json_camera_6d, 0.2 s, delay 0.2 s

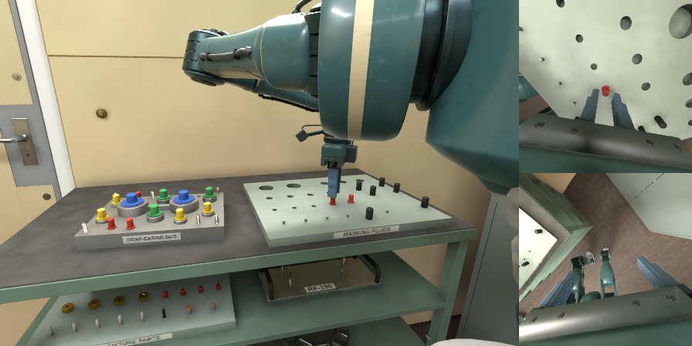R 583 -89 429, 1 96 29, 94 9 -33, 110. L 184 42 674, 1 96 29, 45 -26 85, 25. Base. Camera 292, -1 -96 -29
{"right": {"position": [0.583, -0.089, 0.429], "rotation": [0.345, -0.273, 0.898, 0.938, 0.091, -0.333], "gripper": 0.110}, "left": {"position": [0.184, 0.042, 0.674], "rotation": [-0.893, -0.120, 0.435, 0.451, -0.260, 0.854], "gripper": 0.025}, "base": [0.000, 0.000, 0.000]}

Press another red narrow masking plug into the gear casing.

{"right": {"position": [0.584, -0.089, 0.429], "rotation": [0.345, -0.273, 0.898, 0.938, 0.091, -0.333], "gripper": 0.110}, "left": {"position": [0.184, 0.064, 0.681], "rotation": [-0.893, -0.120, 0.435, 0.451, -0.261, 0.854], "gripper": 0.002}, "base": [0.000, 0.000, 0.000]}
